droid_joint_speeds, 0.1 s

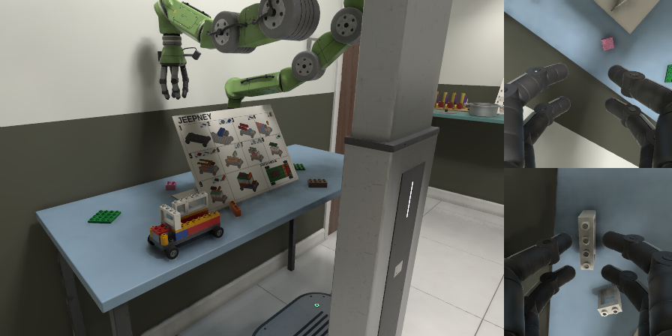R joints -17 19 16 45 24 -88 -149, 567 -58 64, 11 1 -99, -97 -20 -11, 27, tips 19 -21 147, 18 21 147, -18 21 147, -18 -21 147. L joints 2 -7 76 43 59 -146 4, 530 210 314, 0 0 -100, -60 80 0, 36, tips 18 26 146, 18 -26 147, -18 -25 147, -18 26 147. Torso joints 842. Base. Camera -432 781 413, 69 -66 -31, -69 -72 0

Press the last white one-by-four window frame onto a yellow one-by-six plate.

[0.01, 0.11, -0.11, -0.12, -0.06, 0.15, -0.06, 0.79, 0.000, 0.000, 0.000, 0.000, 0.000, 0.000, 0.000, 0.000, 0.000, 0.000, 0.000, 0.000, 0.00, -0.01, 0.00, 0.00, 0.00, 0.00, 0.00, 0.71, 0.000, 0.000, 0.000, 0.000, 0.000, 0.000, 0.000, 0.000, 0.000, 0.000, 0.000, 0.000, 0.000, 0.000, 0.000, 0.00]
